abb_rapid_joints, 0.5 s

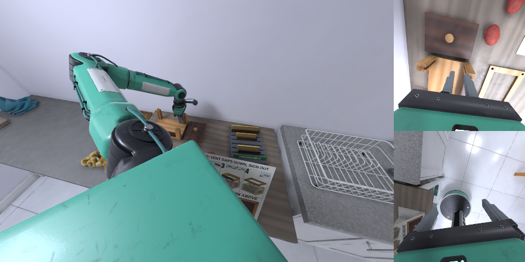R joints 76 73 -78 129 86 -92 76, 429 -330 293, 0 0 -100, -34 -94 0, 110. L joints 60 101 -90 103 89 -60 -42, 341 653 156, -1 0 -100, -70 -71 0, 24. Torso joints 821. Base. Head 58 48. Camera 95 68 750, 35 57 -75, 85 -53 0
T_ROB_R: MoveAbsJ [76.3,72.9,-78.1,129.3,86.1,-91.5,75.7], vmax, fine, tool0;
T_ROB_R: g_MoveTo 110.0;
T_ROB_L: MoveAbsJ [59.9,101.3,-89.8,103.5,88.6,-60.5,-41.9], vmax, fine, tool0;
T_ROB_L: g_MoveTo 23.8;
Set_torso [820.8];
Set_base [0.0,0.0,0.0];
Set_head [58.0,48.1];

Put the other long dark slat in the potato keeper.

T_ROB_L: MoveAbsJ [60.9,88.5,-84.2,99.3,85.1,-67.5,-31.0], vmax, fine, tool0;
Set_base [0.0,-0.1,0.0];
Set_head [57.9,48.1];
